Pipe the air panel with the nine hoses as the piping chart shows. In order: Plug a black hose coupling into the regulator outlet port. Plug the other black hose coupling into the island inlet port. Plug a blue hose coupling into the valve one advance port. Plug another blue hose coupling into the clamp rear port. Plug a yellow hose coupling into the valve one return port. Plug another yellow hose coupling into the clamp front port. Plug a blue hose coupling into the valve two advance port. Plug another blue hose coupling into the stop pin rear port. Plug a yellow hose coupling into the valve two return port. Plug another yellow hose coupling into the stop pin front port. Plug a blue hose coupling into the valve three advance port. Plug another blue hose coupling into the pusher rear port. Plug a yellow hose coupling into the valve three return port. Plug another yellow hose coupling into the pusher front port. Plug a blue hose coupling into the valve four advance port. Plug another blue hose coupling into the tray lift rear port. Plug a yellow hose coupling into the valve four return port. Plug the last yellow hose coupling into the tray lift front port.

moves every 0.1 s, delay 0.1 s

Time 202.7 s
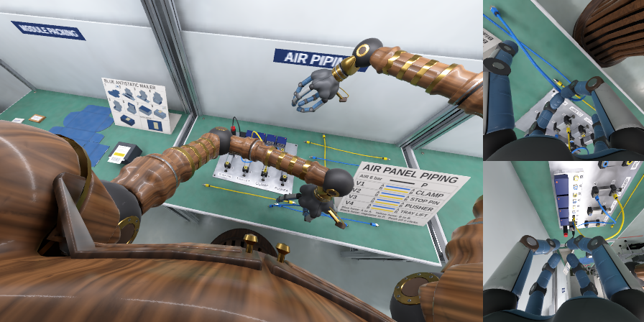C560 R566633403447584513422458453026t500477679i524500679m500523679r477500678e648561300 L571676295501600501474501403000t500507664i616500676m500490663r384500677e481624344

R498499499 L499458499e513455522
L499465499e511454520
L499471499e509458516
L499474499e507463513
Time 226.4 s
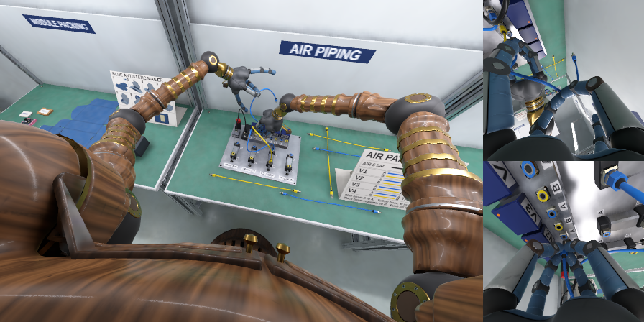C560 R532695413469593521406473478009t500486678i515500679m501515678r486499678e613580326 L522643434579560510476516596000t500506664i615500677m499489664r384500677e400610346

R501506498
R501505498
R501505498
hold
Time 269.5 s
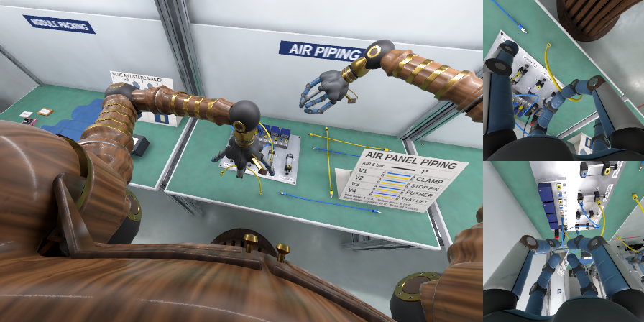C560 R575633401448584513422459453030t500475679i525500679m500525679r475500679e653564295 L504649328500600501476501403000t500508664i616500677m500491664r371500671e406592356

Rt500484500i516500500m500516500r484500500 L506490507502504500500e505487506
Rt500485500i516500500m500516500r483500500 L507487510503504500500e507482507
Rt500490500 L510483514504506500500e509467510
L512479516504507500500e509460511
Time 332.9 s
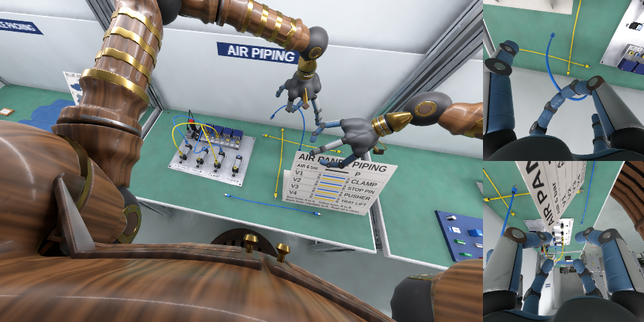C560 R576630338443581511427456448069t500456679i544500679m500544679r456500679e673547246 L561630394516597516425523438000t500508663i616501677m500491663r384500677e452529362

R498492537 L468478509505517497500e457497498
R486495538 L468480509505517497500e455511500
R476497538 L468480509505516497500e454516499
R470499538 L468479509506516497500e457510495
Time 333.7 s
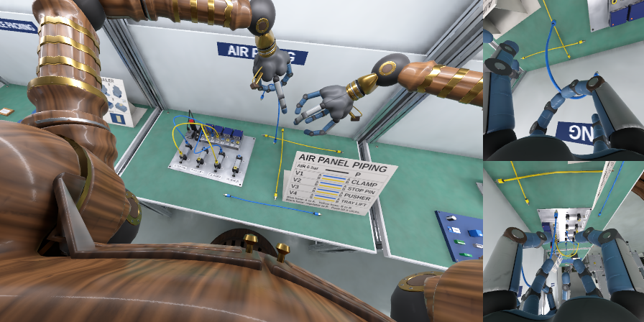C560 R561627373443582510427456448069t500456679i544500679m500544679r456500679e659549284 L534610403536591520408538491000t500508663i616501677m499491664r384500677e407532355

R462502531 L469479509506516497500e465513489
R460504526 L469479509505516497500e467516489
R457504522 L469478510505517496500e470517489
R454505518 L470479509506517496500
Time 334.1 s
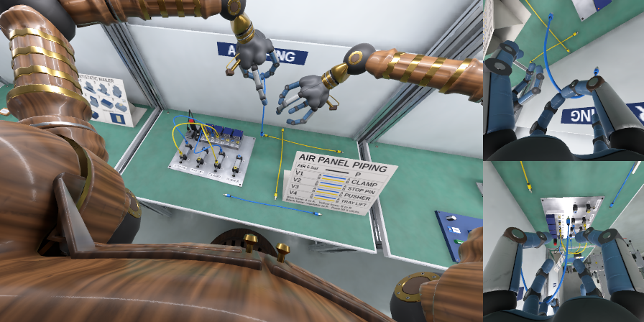C560 R544628386443582510427455448069t500456679i544500679m500544679r456500679e647550301 L520601407545587518411542518000t500508663i616501677m499491664r384500677e392537349

R453507515e468504534 L470479509506516497500
R453508513e467504532 L470479509506516497500
R453507513e465505531 L471479509506516497500
R454506512e464504529 L471480509505517497500
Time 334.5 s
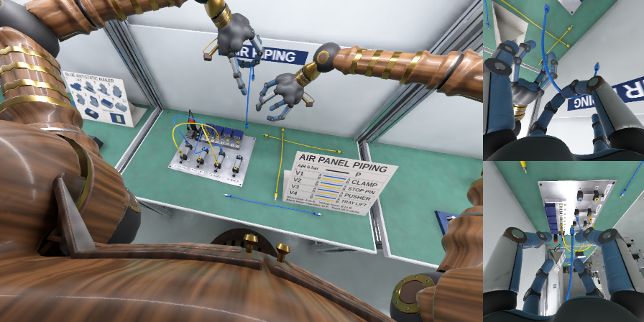C560 R523632394443582510427456448069t500456679i544500679m500544679r456500679e633551314 L507592411554583514421544543000t500508663i616501677m499491664r384500677e381545344

R455505511e465505526 L472479509505516497500
R455504510e464504524 L474481508505515497500
R456502509e464504522 L477482507505514498500
R461499507e468504518 L481484506505512498500
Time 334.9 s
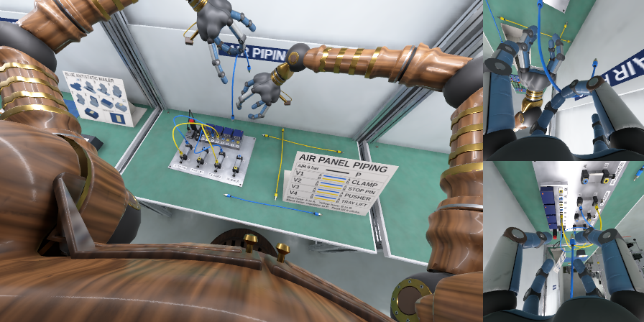C560 R503634399443582510427456448069t500456679i544500679m500544679r456500679e617552325 L495583415560580506436543564000t500508663i615501677m499491664r384500677e377551341

R469499504e472505515 L484486505504510498500
R478499502e478504511 L487489503503508499500
R486499501e484504508 L489490502502507499500
R495498500e492503504 L492492502502505499500
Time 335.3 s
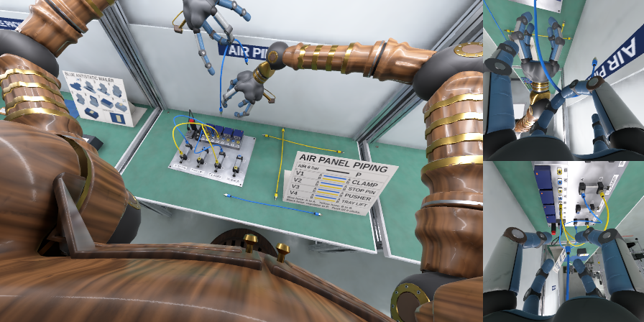C560 R491634401443582510427456448069t500456679i544500679m500544679r456500679e610552328 L488578417563578502447540575000t500508663i615501677m499491664r384500677e377553341

L495495501501503499500
R501499498
hold
L501498498
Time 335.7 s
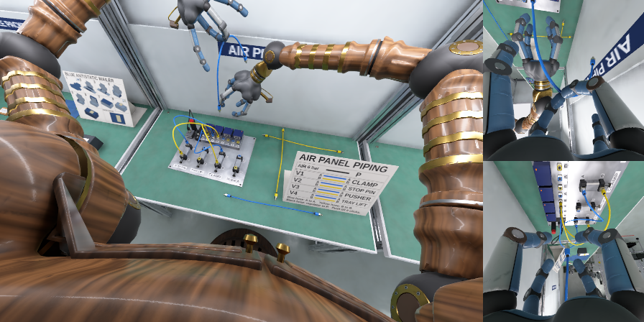C560 R489634401443582511427456448069t500456679i544500679m500544679r456500679e608551329 L485576418564577500452540578000t500508663i615501677m499491664r384500677e377554341

hold
hold
hold
R502498499 L502499498
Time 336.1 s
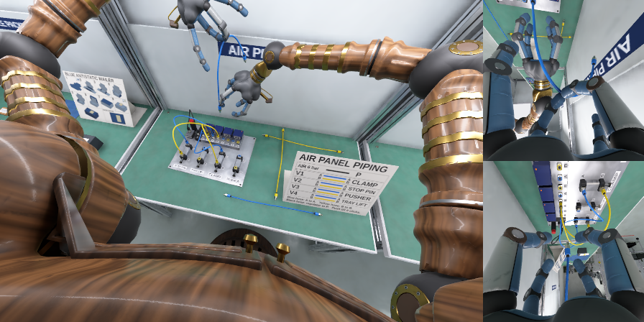C560 R489634401443582511427456448069t500456679i544500679m500544679r456500679e608551329 L485576418564577500452540578000t500508663i615501677m499491664r384500677e377554341

R503498499 L503499498
R503498498 L503499498
hold
hold
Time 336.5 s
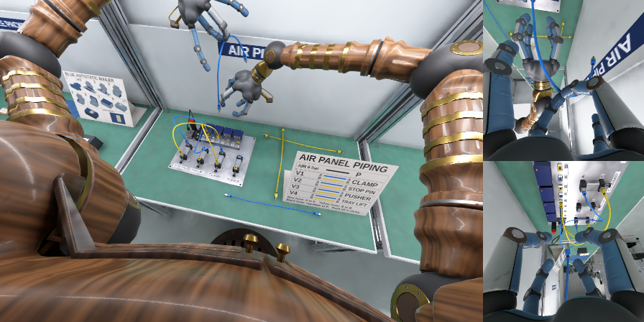C560 R489634401443582511427456448069t500456679i544500679m500544679r456500679e609551329 L486576418564577500452540578000t500508663i615501677m499491664r384500677e377554341

hold
hold
L501499498
hold
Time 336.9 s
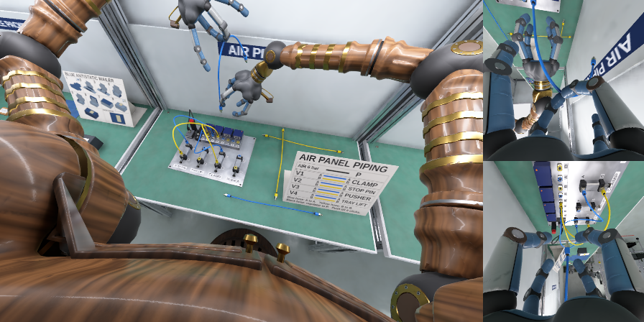C560 R489634401443582511427456448069t500456679i544500679m500544679r456500679e609551329 L486576418564577500452540578000t500508663i615501677m499491664r384500677e377554341

hold
hold
hold
hold
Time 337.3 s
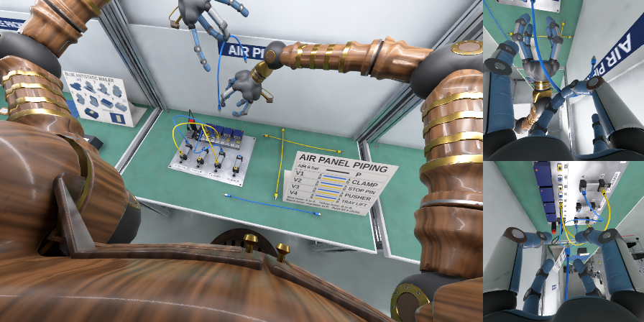C560 R489634401443582511427456448069t500456679i544500679m500544679r456500679e609551329 L486576418564577500452540578000t500508663i615501677m499491664r384500677e377554341

R489501498t500504500i494500500m500495500r504500500
R477503498
R474505498500500499500t500504500i494500500m500495500r504500500e475503510
R478505498t500504500m500495500r504500500e477503509
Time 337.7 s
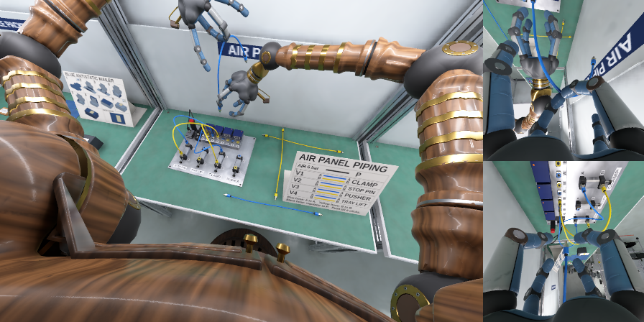C560 R483635401443582511427456448062t500459679i540500679m500541679r459500679e602552331 L486576418564577500452540578000t500508663i615501677m499491664r384500677e377554341

R484506500t500502499i496500498m500497499r503500499e482506507
R489507500t500509497i485500494m500486495r514500495
R495504499t500499500i499500500m500499500r501500500
R500501499t500505498i492500497m500491497r508500497
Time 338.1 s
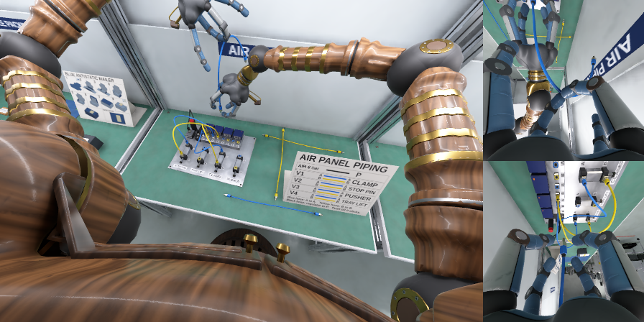C560 R476638402444582511427457448047t500466677i530500676m500532676r467500676e597553333 L486576418564577500452540578000t500508663i615501677m499491664r384500677e377554341

Rt500497502i507500503m500506503r495500503
Rt500502499i498500499m500497499r503500499
Rt500506498i492500497m500492497r509500497
Rt500499501i504500501m500504501r497500501
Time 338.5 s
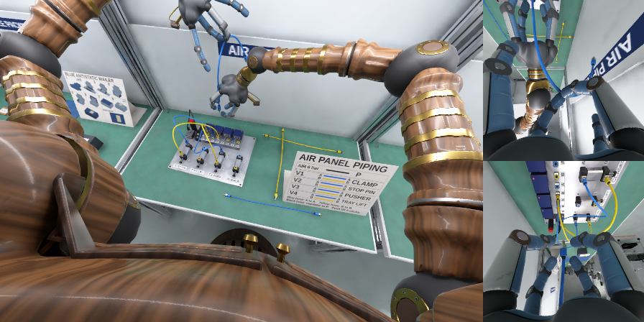C560 R476638402444582511426457448047t500465677i531500677m500532677r467500677e597553333 L486576418564577500452540578000t500508663i615501677m499491664r384500677e377554341

Rt500496503i505500503m500505503r495500503
Rt500500502i501500503m500501503r498500503
Rt500509500i491500501m500491501r509500501
Rt500512500i489500500m500488500r511500500
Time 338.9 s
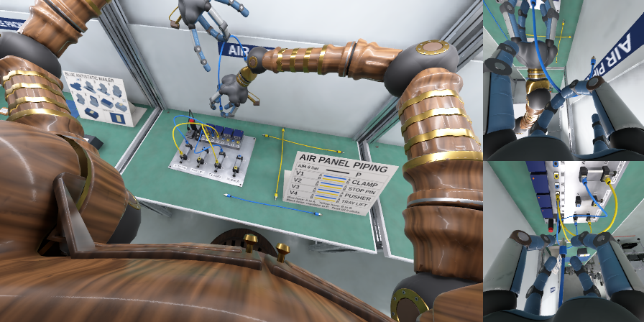C560 R476638402444582511426457448046t500466679i532500679m500532679r467500679e597553333 L486576418564577500452540578000t500508663i615501677m499491664r384500677e377554341

Rt500511500i488500500m500488500r512500500
Rt500511500i488500500m500487500r512500500
Rt500511500i495500500m500494500r511500500
Rt500505500i494500499m500494499r506500499
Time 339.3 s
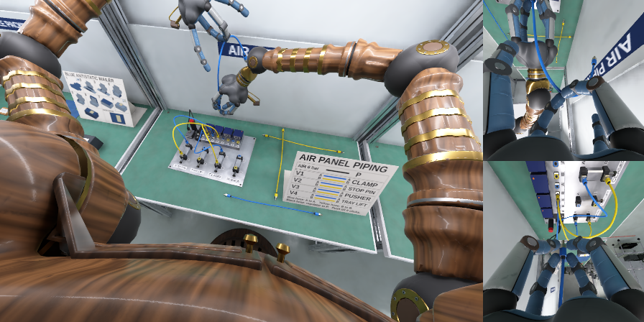C560 R476638402444582511426457448017t500481679i518500679m500518680r481500679e597553333 L486576418564577500452540578000t500508663i615501677m499491664r384500677e377554341

Rt500501499i497500498
Rt500506496i486500493m500486493r511500493
Rt500512492i478500487m500479487r520500488
Rt500516490i474500483m500474483r525501484
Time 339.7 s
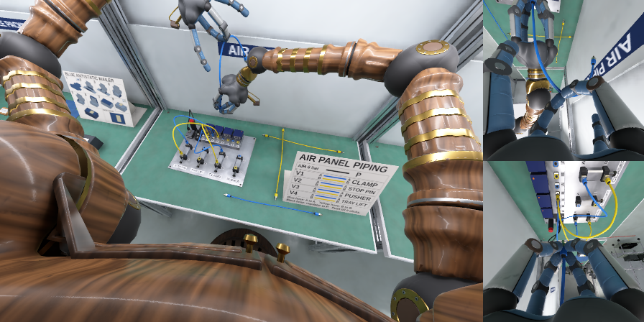C560 R476638402444582511426457448011t500484678i516500679m500514679r484499679e597553333 L486576418564577500452540578000t500508663i615501677m499491664r384500677e377554341

Rt500516490i474500483m500476484
hold
hold
hold
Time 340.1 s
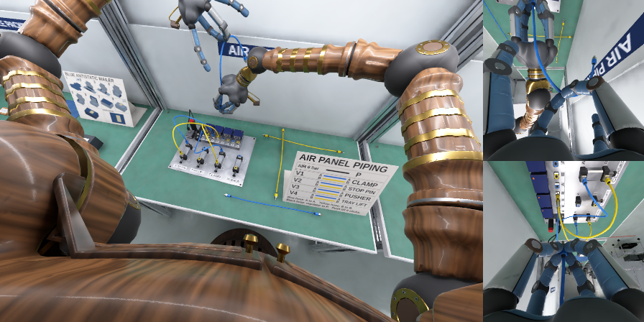C560 R476638402444582511426457448009t500485678i515500678m500513678r485499678e597553333 L486576418564577500452540578000t500508663i615501677m499491664r384500677e377554341

hold
hold
hold
hold
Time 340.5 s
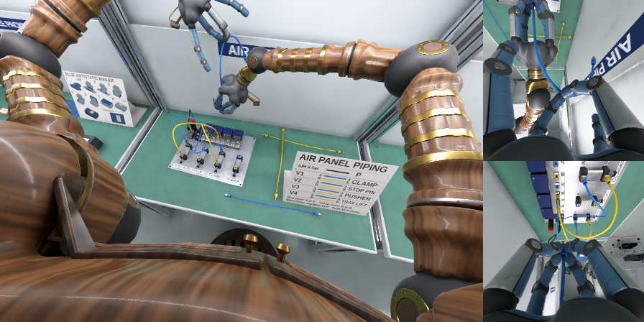C560 R476638402444582511426457448009t500485678i515500678m500513678r485499678e597553333 L486576418564577500452540578000t500508663i615501677m499491664r384500677e377554341

hold
hold
hold
hold
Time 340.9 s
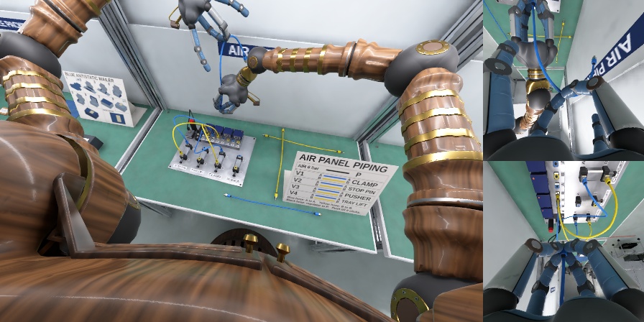C560 R476638402444582511426457448009t500485678i515500678m500513678r485499678e597553333 L486576418564577500452540578000t500508663i615501677m499491664r384500677e377554341

hold
R500505499500501499500 L498507499502501500500
R499513499499503497500 L495517500503502499500
R498522500499504496500 L491526502504503497500e494525497
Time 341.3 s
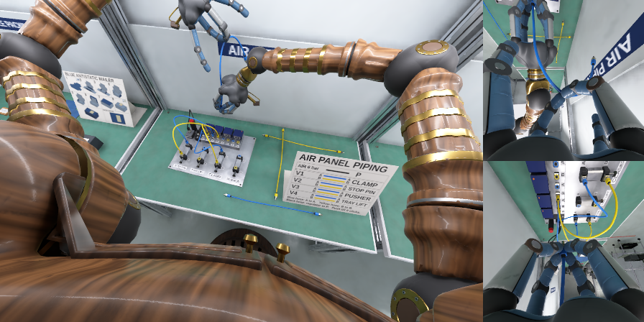C560 R476640402445583511425457449009t500485678i515500678m500513678r485499678e595554334 L485578418564577501452539579000t500508663i615501677m499491664r384500677e375558341

R497527501498506495500 L487534504505503496500
R497532501498507494500 L485540504506504496500e490536491
R497536501498508494500e473509506 L485545503507504496500e491540489
R498536501498508493500e470508507 L485545504508504496500e492542488
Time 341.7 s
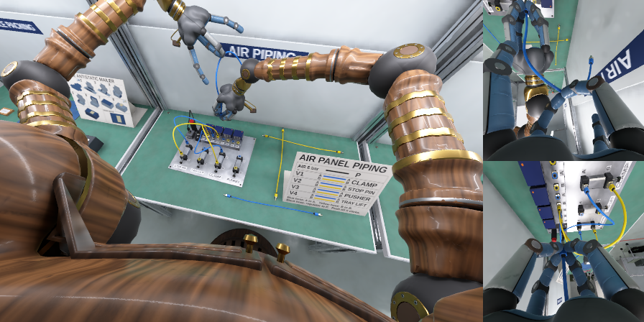C560 R475654403453587513418462458009t500485678i515500678m500513678r485500678e586555336 L479594420568573503459535585000t500508663i615501677m499491664r384500677e371572336

R498536502498508493500e468511506 L485546504508504495500e495544487
R498539500497508493500e468517505 L485548504507504495500e498543488
R497537501498508493500e467519504 L484547505507504496500e500541487
R497537501498507493500e468521503 L485546504507504496500e502539488
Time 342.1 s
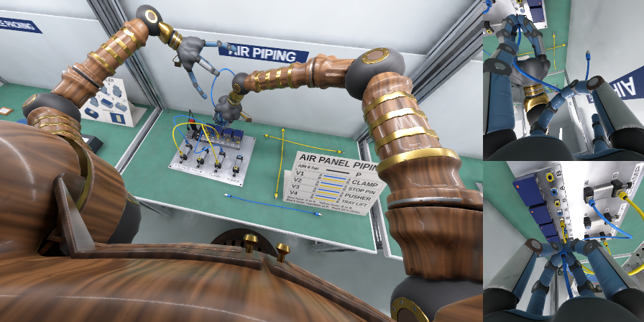C560 R474672404464592514410469470009t500485678i515500678m500513678r485500678e574561338 L472616423574567506468527591000t500508663i615501677m499491664r384500677e369591329

R498536501498507494500i474499483m499477485e469523502 L485544503507504496500e504537488
R499532500499506496500e474523500 L487539503506503497500e505532490
R499526500500504497500i474500484m500475484r524500484e479521499 L490533502505502497500e506526492
R500520499500502498500e484519499 L493525501504502498500e506519495
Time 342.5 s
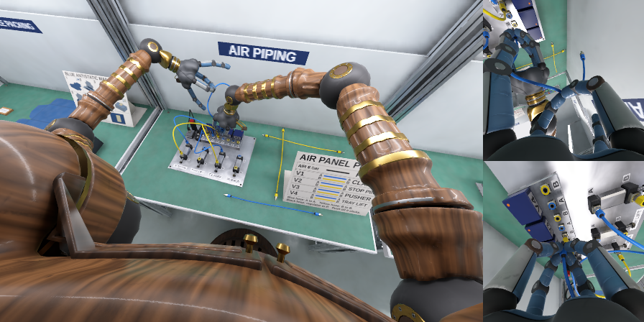C560 R473687405472595514405475479009t500485678i515500678m500513678r485500678e564569338 L466634425578562508474520595000t500508663i615501677m499491664r384500677e370606323

R501513499 L496517500504502499500e505513497
R501509498 L498511499
R501505499 L498506499501500500500
hold
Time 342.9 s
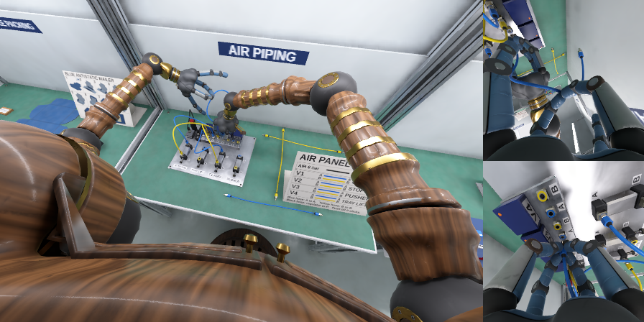C560 R473694405474595514405477480008t500485678i515500679m501513678r486499678e562573338 L464642426580560509477516596000t500508663i615501677m499491664r384500677e371610322

L501500499
L501499498
L501499498
hold
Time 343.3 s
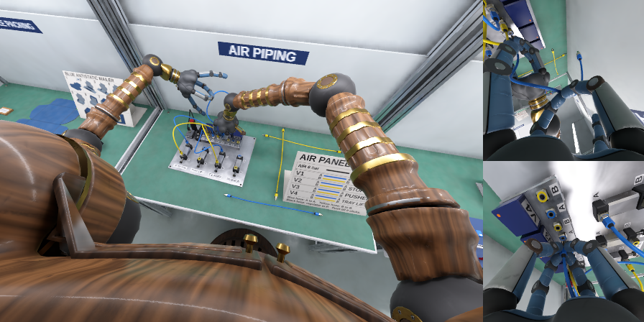C560 R473694406474595514405477480008t500485678i515500679m501513678r486499678e561573338 L464643426580560509477516596000t500508663i615501677m499491664r384500677e371610322

hold
hold
hold
hold
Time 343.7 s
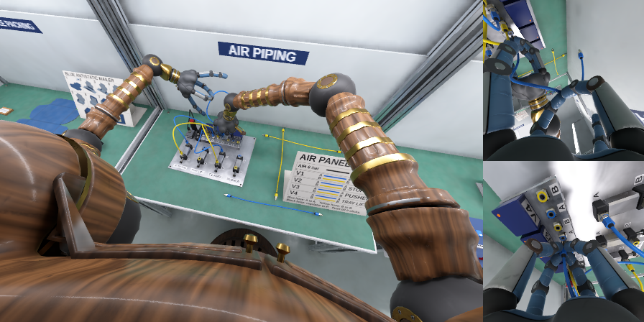C560 R473694406474595514405477480008t500485678i515500679m501513678r486499678e561573338 L464643426580560509477516596000t500508663i615501677m499491664r384500677e371610322

hold
hold
hold
R500502499498500500500
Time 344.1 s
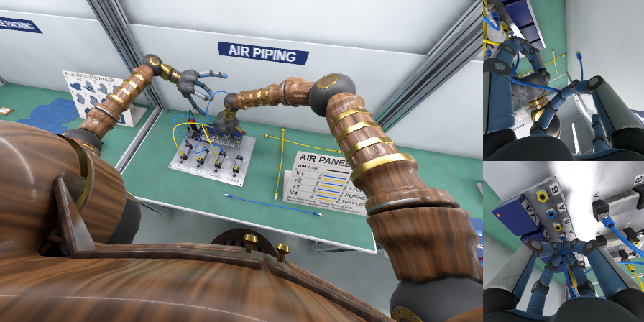C560 R473694406474595514405477480008t500485678i515500679m501513678r486499678e561573338 L464643426580560509477516596000t500508663i615501677m499491664r384500677e371610322

R500505499496500500500t500519488i470500479m499472480r528501481
R501506498i469500478m499471479r529501480
R501505498499500500500
R500505498
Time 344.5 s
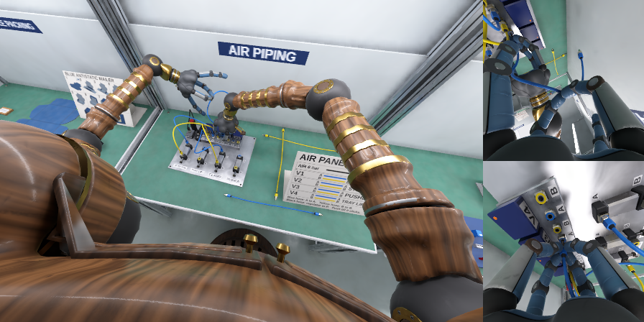C560 R473697406474596511405476481008t500485678i515500678m501513678r486499678e560578337 L464643426579560509477516596000t500508663i615501677m499491664r384500677e371610322

R500504498m499470479
Rt500520487
Rr530500479
hold
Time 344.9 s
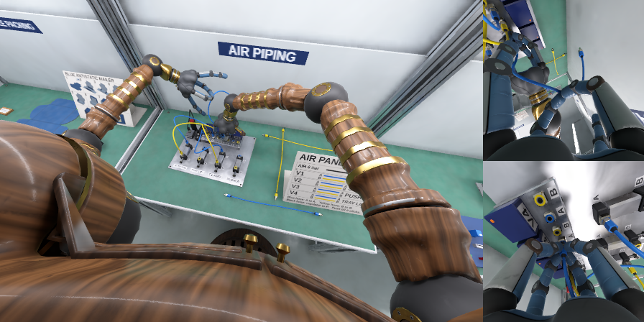C560 R473698406474596510405476481008t500485678i515500678m501513678r486500678e560579338 L464643426579560509477516596000t500508663i615501677m499491664r384500677e371610322

hold
R501501498
hold
hold
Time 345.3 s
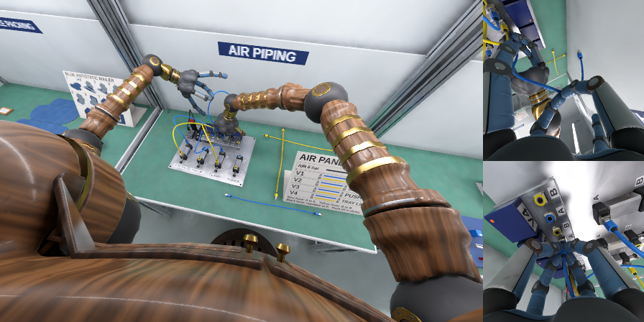C560 R473698406474596510405476481008t500485677i515500678m501513678r486499677e560579338 L464643426580560509477516596000t500508663i615501677m499491664r384500677e371610322

R500501498
hold
hold
hold
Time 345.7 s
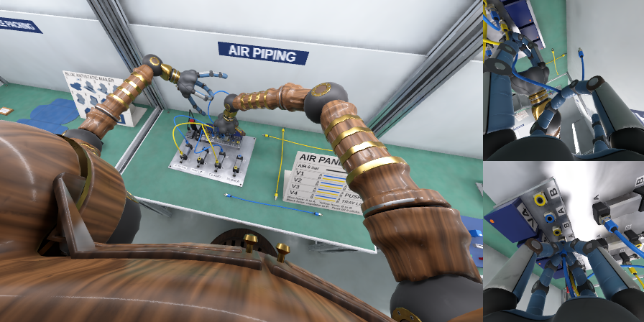C560 R473698406474596510405476481008t500485677i515500678m501513678r486499677e560579338 L464643426580560509477516596000t500508663i615501677m499491664r384500677e371610322

hold
R501506498
R501511498t500524484i463500472m499464473r535501474
R500514498t500525483i462500471m499463471r536501472
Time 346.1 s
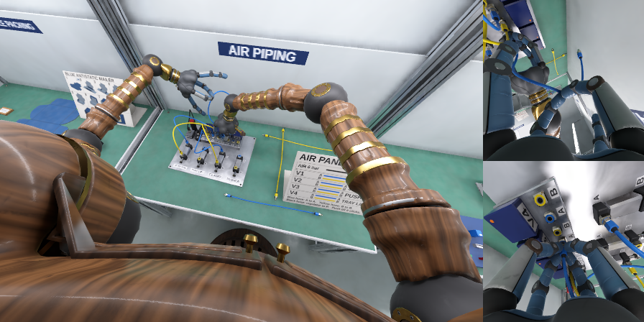C560 R473699406474596510405476481008t500485677i515500678m501513678r486500677e559580337 L464643426580560509477516596000t500508663i615501677m499491664r384500677e371610322

R501517497r537500472
R500516497i462499471
R500512497
R500507497e493505499
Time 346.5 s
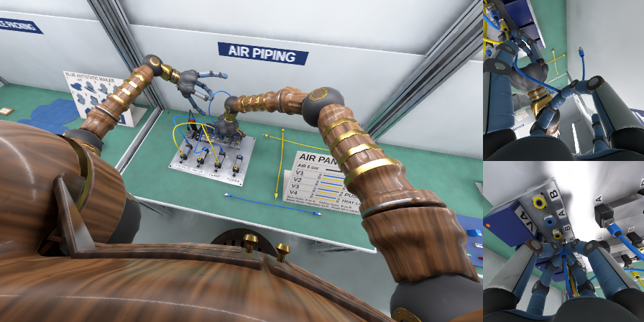C560 R472701407474596511405476481007t500486677i515501678m501513678r486500677e559582338 L464643427579560509477516596000t500508663i615501677m499491664r384500677e371610323

R500503497
R500502497
hold
hold
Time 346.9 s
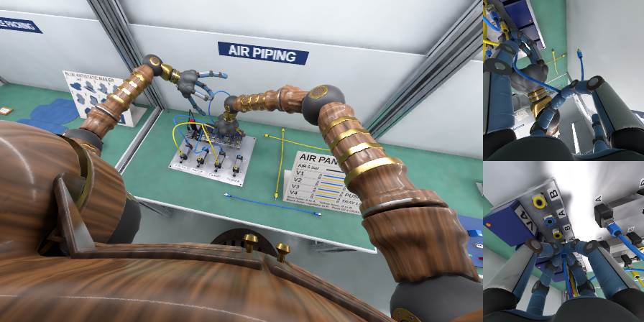C560 R473700406474596510405476481007t500486677i515501678m501513678r486500677e559580337 L464643426580560509477516596000t500508663i615501677m499491664r384500677e371610322

hold
hold
R500502498500500500500
hold
